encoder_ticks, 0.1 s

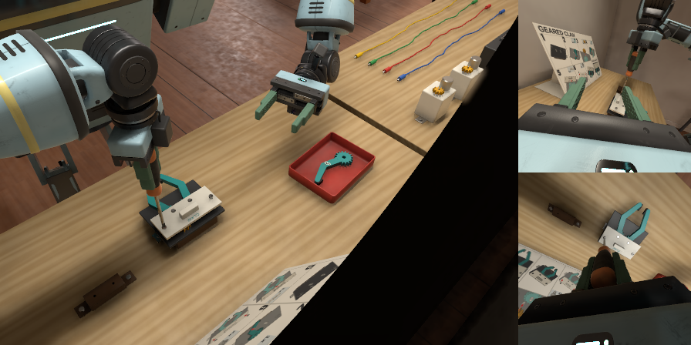R joints 127 13 -90 109 -80 89 -133, 387 12 205, 0 0 -100, -76 65 0, 29. L joints -7 115 -17 123 -127 -58 15, 394 271 200, 42 -91 0, -91 -42 0, 66. Torso joints 406. Base. Camera 838 -115 688, -53 42 -74, 60 80 2
3488,2193,1021,3288,1133,3059,534,29,1973,3361,1857,3452,601,1391,2216,66,406,0,0,2048

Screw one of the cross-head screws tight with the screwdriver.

3492,2192,1004,3286,1135,3043,837,0,1960,3356,1866,3448,599,1393,2216,66,408,0,0,2048
